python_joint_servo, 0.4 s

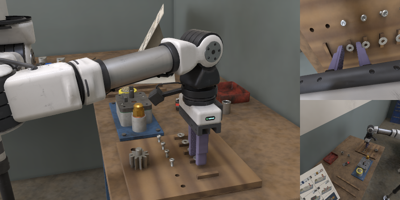R joints 91 94 -84 108 -84 95 -162, 623 -281 35, 0 0 -100, 0 100 0, 30. Torso joints 479. Base. Camera 400 -822 383, 21 91 -36, 97 -24 -3
arm.servo_j([1.580, 1.637, -1.465, 1.889, -1.474, 1.652, -2.821])
arm.gripper.move(0.030)
torso.move(0.479)
base.move(0.000, 0.000, 0.000)

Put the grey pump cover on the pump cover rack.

arm.servo_j([1.579, 1.643, -1.457, 1.889, -1.465, 1.657, -2.819])
arm.gripper.move(0.025)
